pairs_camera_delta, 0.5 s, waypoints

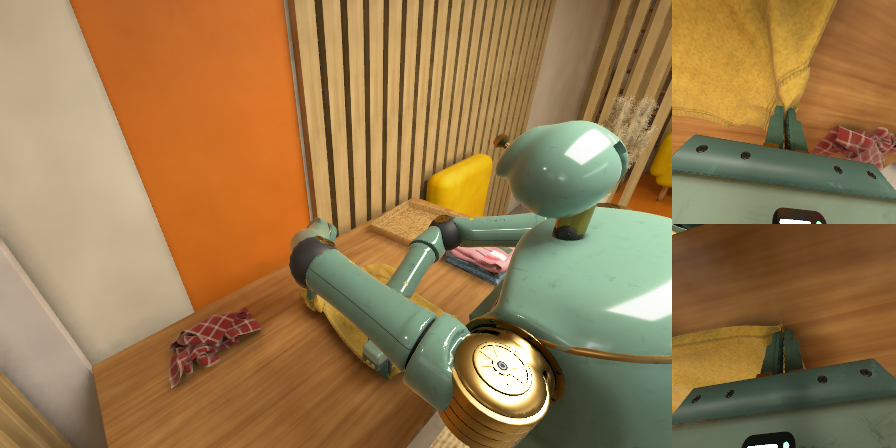R 121 360 763, 6 87 49, -75 36 -56, 4. L -72 210 939, -14 88 46, -70 24 -67, 4. Base. Camera 1477, -6 -87 -50

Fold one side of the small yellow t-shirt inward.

R: position x=+12 y=-27 z=-2 rotation rx=-6.9 ry=-3.3 rz=+6.7 grip=+2 | L: position x=+23 y=-17 z=+10 rotation rx=+2.0 ry=-1.1 rz=+6.5 grip=-3 | base forward=+0 left=+0 turn_left=+0.0
